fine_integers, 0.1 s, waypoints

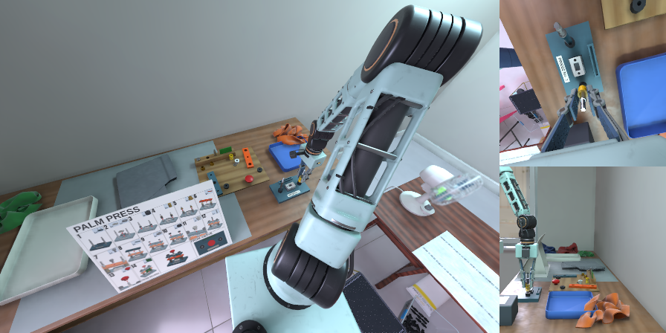R 397 -226 84, 0 0 -100, 98 19 0, 21. Base. Camera -6 119 736, 62 -13 -78, -21 -98 0
39742,-22566,8436,20007,24216,26,2052,0,0,0

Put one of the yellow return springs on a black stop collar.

39728,-22539,7573,19974,24207,-32,0,45,-1,-1
